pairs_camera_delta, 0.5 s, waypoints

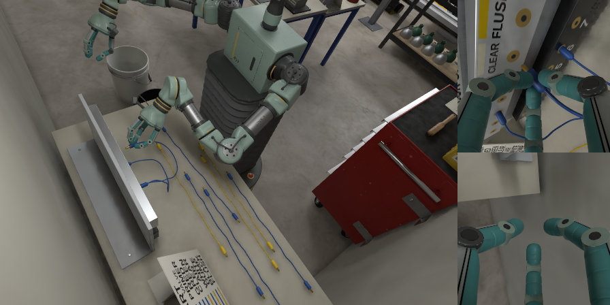R -505 -364 990, -48 83 29, -83 -33 -44, 26, tips 0 -21 147, 18 11 147, -18 11 146. L -332 -37 940, -63 76 15, -26 -39 88, 10, tips 0 14 146, 8 -5 144, -13 -7 146. Base. Camera 1018, 20 -53 -83

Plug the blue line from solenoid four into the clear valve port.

R: position x=+1 y=+0 z=+0 grip=+1 thumb thumb_x=+0 thumb_y=+0 thumb_z=+0 index index_x=+0 index_y=+0 index_z=+0 middle middle_x=-1 middle_y=+0 middle_z=+0 | L: position x=-3 y=+2 z=-2 rotation rx=-0.1 ry=-0.1 rz=+0.2 grip=-10 thumb thumb_x=+0 thumb_y=-4 thumb_z=-1 index index_x=+1 index_y=+0 index_z=+0 middle middle_x=+3 middle_y=+4 middle_z=-1 | base forward=+0 left=+0 turn_left=+0.0
